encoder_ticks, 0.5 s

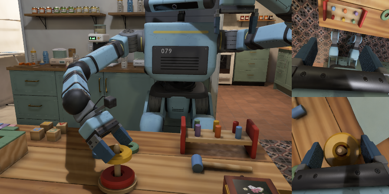R joints 71 23 -70 51 -70 59 -61, 831 -158 109, 21 71 -67, 96 -29 0, 83. L joints 97 30 -68 91 -83 115 -117, 599 166 421, 0 0 -100, 0 -100 0, 94. Torso joints 205. Camera 1405 2 410, -96 -14 -26, -14 99 0
2854,2312,1247,2626,1248,2715,1358,83,3148,2391,1275,3081,1101,3359,720,94,205

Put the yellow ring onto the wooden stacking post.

2817,2289,1253,2576,1253,2698,1300,73,3148,2391,1275,3081,1101,3359,720,94,205
